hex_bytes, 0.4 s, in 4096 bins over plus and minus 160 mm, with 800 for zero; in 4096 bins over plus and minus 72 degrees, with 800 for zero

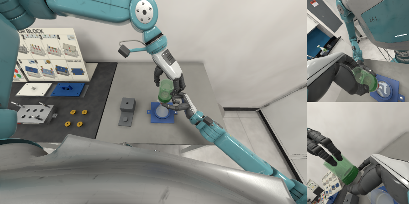R 57 386 248, -98 0 19, 19 0 98, 31, tips 16 15 125, 16 78 125, 6 45 63. L 49 304 243, 0 100 0, -81 0 58, 52, tips 16 -10 124, 21 -76 125, 4 -78 125. Base. Head 11 59. Camera 539, 0 86 51, 100 0 0

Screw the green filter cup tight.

800800800800800800D3D8008008008008008008008008007F681B8118007FBD24A698086D87DA8008877E880B8347E9800800800800800
